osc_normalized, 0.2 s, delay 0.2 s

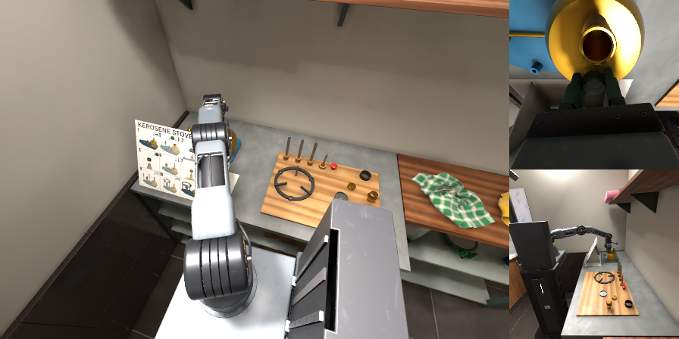R 313 -582 124, 0 0 -100, -99 -15 0, 33. Base. Head -75 52. Camera -40 94 835, 16 -59 -79, -97 -26 0

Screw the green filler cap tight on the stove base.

[-0.008, 0.004, 0.000, 0.000, 0.000, -0.196, 0.40, 0.000, 0.000, 0.000, 0.000, 0.000]
